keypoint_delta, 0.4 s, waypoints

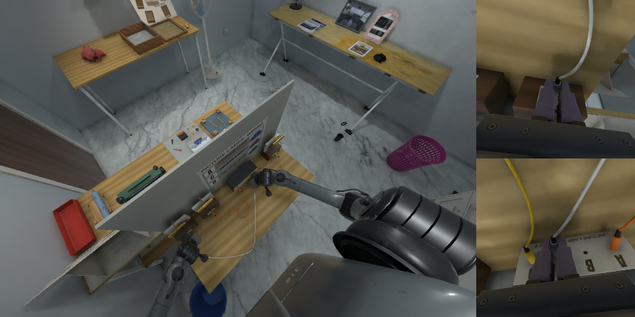R 87 922 295, -24 94 25, -73 0 -68, 11. L -246 923 -14, -23 94 25, -73 0 -68, 11. Base. Camera 978, 0 90 43, 100 0 0

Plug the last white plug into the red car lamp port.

R491501509491499493507499508 L492500510508500507491500492 B500500500
